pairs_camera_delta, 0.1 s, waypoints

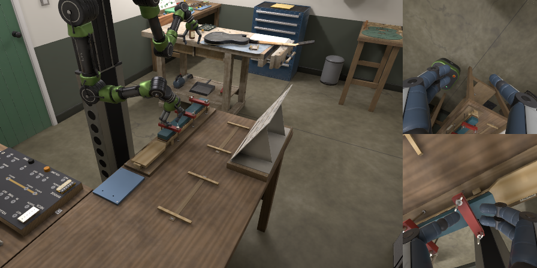R -143 -51 1463, -1 83 56, -77 35 -54, 31, tips 0 -25 129, 12 24 130, -12 23 130. L -67 -660 2067, -2 82 57, 100 1 3, 71, tips 0 45 145, 12 -43 146, -12 -44 146. Base. Camera 1787, 2 -82 -57

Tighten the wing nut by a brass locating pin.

R: position x=-28 y=-11 z=+14 rotation rx=+0.3 ry=-13.2 rz=-9.1 grip=+1 thumb thumb_x=+0 thumb_y=+0 thumb_z=+0 index index_x=+0 index_y=+1 index_z=+0 middle middle_x=+0 middle_y=+0 middle_z=+0 | L: position x=+0 y=+0 z=+0 rotation rx=+0.1 ry=+0.6 rz=+0.4 grip=+1 thumb thumb_x=+0 thumb_y=+1 thumb_z=-1 index index_x=+0 index_y=+0 index_z=+0 middle middle_x=+0 middle_y=+0 middle_z=+0 | base forward=+0 left=+0 turn_left=+0.0
